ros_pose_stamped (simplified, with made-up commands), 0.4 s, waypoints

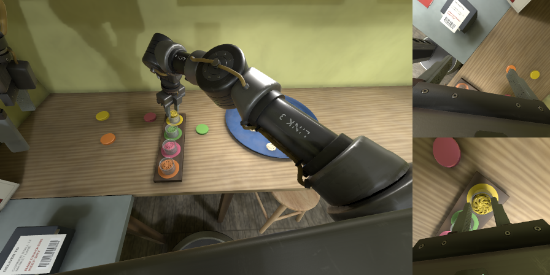R 663 58 74, 12 12 -99, 67 -74 0, 39. L 383 305 327, -11 28 -95, 93 36 0, 110. Base. Head -9 52. Camera 125 -11 544, 61 -9 -78, -15 -99 0
right_pose: {position: {x: 0.6633, y: 0.0580, z: 0.0741}, orientation: {x: -0.929, y: -0.360, z: -0.080, w: 0.033}}
right_gripper: {position: 0.0388}
left_pose: {position: {x: 0.3835, y: 0.3049, z: 0.3273}, orientation: {x: -0.558, y: -0.816, z: -0.084, w: 0.125}}
left_gripper: {position: 0.1100}
base: {forward: 0.0000, left: 0.0000, turn_left: 0.000}
head: {pan: -0.151, tilt: 0.900}

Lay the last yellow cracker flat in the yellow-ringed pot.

right_pose: {position: {x: 0.6631, y: 0.0575, z: 0.0750}, orientation: {x: -0.929, y: -0.360, z: -0.080, w: 0.032}}
right_gripper: {position: 0.0738}
left_pose: {position: {x: 0.3833, y: 0.3051, z: 0.3272}, orientation: {x: -0.557, y: -0.816, z: -0.083, w: 0.125}}
